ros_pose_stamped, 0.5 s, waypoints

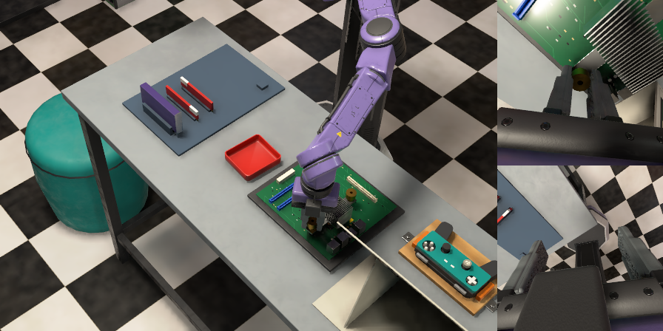R 543 -41 333, 0 0 -100, 0 -100 0, 94. L 358 771 68, 0 0 -100, -89 45 0, 23. Base. Camera 733 1596 1325, -17 -62 -76, -96 27 0
right_pose: {position: {x: 0.5433, y: -0.0409, z: 0.3333}, orientation: {x: -1.000, y: 0.000, z: 0.000, w: 0.000}}
right_gripper: {position: 0.0940}
left_pose: {position: {x: 0.3585, y: 0.7713, z: 0.0681}, orientation: {x: 0.523, y: -0.852, z: -0.001, w: 0.000}}
left_gripper: {position: 0.0226}
base: {forward: 0.0000, left: 0.0000, turn_left: 0.000}

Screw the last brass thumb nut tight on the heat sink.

right_pose: {position: {x: 0.5438, y: -0.0406, z: 0.3331}, orientation: {x: -1.000, y: 0.000, z: 0.000, w: 0.000}}
left_pose: {position: {x: 0.3594, y: 0.7709, z: 0.0687}, orientation: {x: -0.055, y: -0.998, z: -0.001, w: 0.000}}
left_gripper: {position: 0.0177}
base: {forward: 0.0002, left: 0.0000, turn_left: 0.000}
